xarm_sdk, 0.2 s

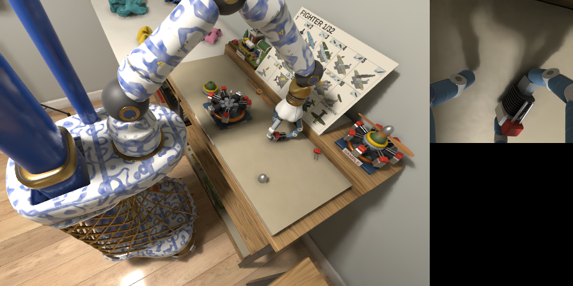R 542 -142 883, 0 -2 -100, -31 -95 2, 74, tips 0 -44 146, 40 22 147, -39 22 147. Base. Camera 36 -443 1451, 36 49 -80, 88 -47 10
arm.set_servo_cartesian([541.8, -142.3, 882.9, 179.0, -0.2, -18.3])
arm.set_gripper_position(440)
arm.move_thumb(0.0, -44.0, 146.5)
arm.move_index(39.7, 21.8, 147.0)
arm.move_middle(-39.4, 21.8, 147.0)
base.move(0.0, 0.0, 0.0)

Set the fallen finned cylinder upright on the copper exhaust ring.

arm.set_servo_cartesian([542.4, -141.0, 880.0, 177.2, 0.0, -18.2])
arm.set_gripper_position(351)
arm.move_thumb(0.0, -44.4, 146.4)
arm.move_index(26.8, 20.6, 145.0)
arm.move_middle(-26.5, 20.6, 145.0)
base.move(-0.1, 0.0, 0.0)
